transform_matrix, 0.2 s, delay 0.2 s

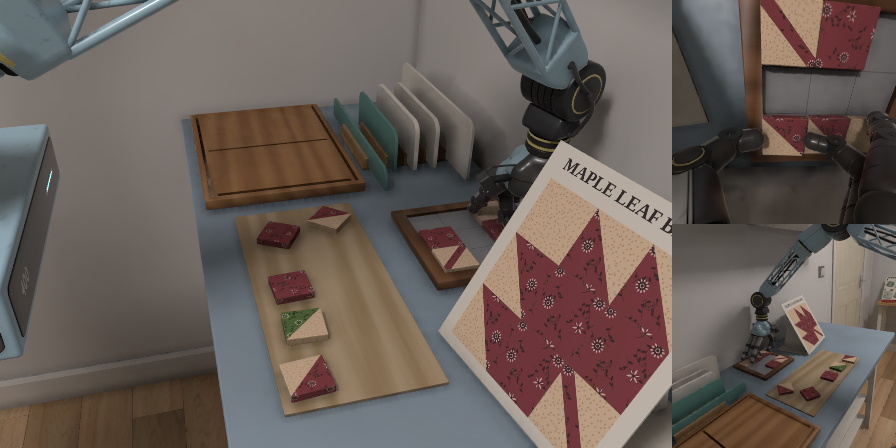R 841 148 28, 0 8 -100, -1 100 8, 47, tips 0 -37 159, 30 111 168, 0 34 160, -30 114 166. Camera 332 -595 598, 22 82 -53, 97 -26 1
matrix: -1.000 -0.006 0.003 0.841 -0.006 0.997 0.080 0.148 -0.003 0.080 -0.997 0.028; gripper: 0.047; thumb: 0.000 -0.037 0.159; index: 0.030 0.111 0.168; middle: 0.000 0.034 0.160; ring: -0.030 0.114 0.166

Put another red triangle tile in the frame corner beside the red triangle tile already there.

matrix: -1.000 -0.006 0.002 0.840 -0.006 0.997 0.080 0.147 -0.003 0.080 -0.997 0.034; gripper: 0.050; thumb: 0.000 -0.038 0.160; index: 0.030 0.111 0.167; middle: 0.000 0.036 0.161; ring: -0.030 0.113 0.167
